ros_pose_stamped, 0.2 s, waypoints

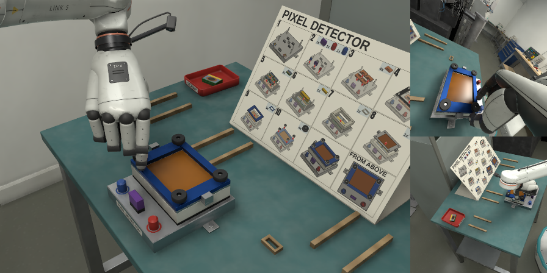R 489 10 95, 0 0 -100, -63 -78 0, 24, tips 21 35 177, 21 99 178, 9 62 102, -14 58 93, -31 57 83. Base. Camera 68 -517 611, 61 52 -59, 64 -77 -2
pose: {position: {x: 0.4895, y: 0.0100, z: 0.0954}, orientation: {x: 0.943, y: -0.333, z: 0.000, w: 0.001}}
gripper: {position: 0.0243}
thumb: {thumb_x: 0.0212, thumb_y: 0.0347, thumb_z: 0.1765}
index: {index_x: 0.0214, index_y: 0.0987, index_z: 0.1781}
middle: {middle_x: 0.0090, middle_y: 0.0618, middle_z: 0.1020}
ring: {ring_x: -0.0140, ring_y: 0.0579, ring_z: 0.0929}
little: {little_x: -0.0308, little_y: 0.0567, little_z: 0.0826}
base: {forward: 0.0000, left: 0.0000, turn_left: 0.000}

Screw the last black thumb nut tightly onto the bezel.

pose: {position: {x: 0.4889, y: 0.0107, z: 0.0987}, orientation: {x: 0.943, y: -0.333, z: 0.000, w: 0.001}}
gripper: {position: 0.0237}
thumb: {thumb_x: 0.0217, thumb_y: 0.0340, thumb_z: 0.1765}
index: {index_x: 0.0211, index_y: 0.0983, index_z: 0.1779}
middle: {middle_x: 0.0090, middle_y: 0.0618, middle_z: 0.1043}
ring: {ring_x: -0.0140, ring_y: 0.0571, ring_z: 0.0935}
little: {little_x: -0.0298, little_y: 0.0557, little_z: 0.0836}
base: {forward: 0.0001, left: 0.0001, turn_left: 0.000}
